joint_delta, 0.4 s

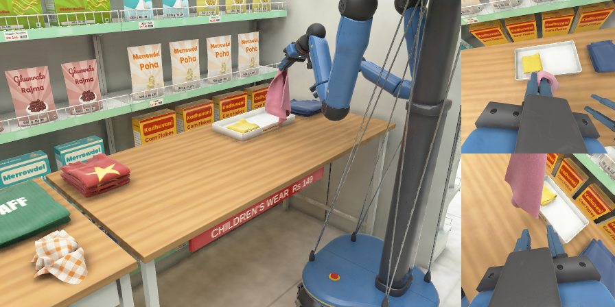R joints 2 -25 136 36 -69 -71, 408 -108 1006, 62 52 -58, 78 -49 39, 36. L joints -32 6 141 -20 -102 -1, 479 51 1137, 73 -6 -68, -27 -94 -21, 7. Torso joints 737. Base. Camera -518 1423 1454, 64 -66 -40, -72 -69 -1

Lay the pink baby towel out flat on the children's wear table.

R489483498516523565500 L494507497487488655501 B500500500
